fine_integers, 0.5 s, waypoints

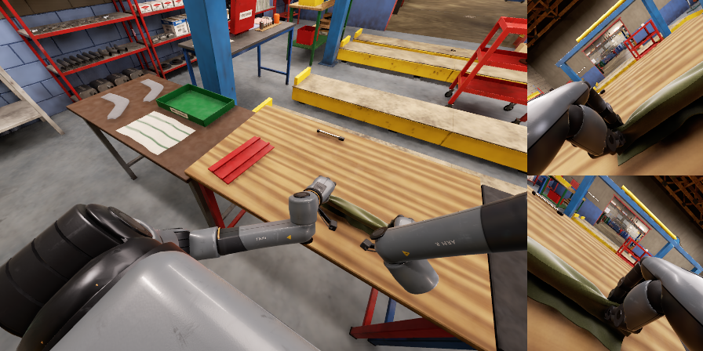R 552 -169 39, 40 -4 -91, 91 -9 40, 0, tips 17 36 123, 24 51 125, 6 50 126, -13 47 121. L 574 59 38, 41 -4 -91, -91 8 -41, 0, tips 17 -35 123, 24 -51 125, 6 -49 124, -14 -43 57. Base. Camera 117 40 620, 55 34 -76, 52 -85 0
55160,-16884,3942,20749,18894,3964,0,1715,3551,12327,2382,5103,12487,560,4968,12584,-1260,4745,12086,57381,5877,3848,-19033,20880,-4510,0,1700,-3506,12327,2381,-5109,12514,560,-4916,12429,-1352,-4250,5667,0,0,0

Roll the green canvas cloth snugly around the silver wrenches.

52637,-16701,3205,21001,19136,3673,0,2058,6595,10938,2182,3198,11568,560,3840,11945,-1214,4749,12047,54864,6052,3032,-19191,21082,-4131,0,2097,-6535,10933,2174,-3122,11582,560,-3553,11610,-1334,-4197,5657,1,0,2
